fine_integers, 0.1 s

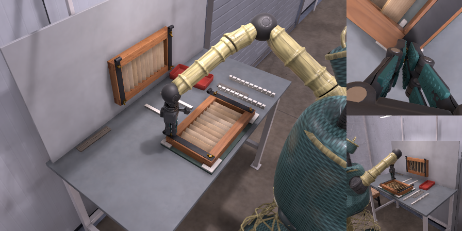R 648 249 80, 0 1 -100, -60 80 0, 7. Base. Camera -108 895 1127, 55 -48 -69, -66 -75 0
64812,24927,8030,-9878,29771,85,709,0,0,0

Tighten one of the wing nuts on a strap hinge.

64773,24879,7800,-9918,29750,81,1300,4,0,-1
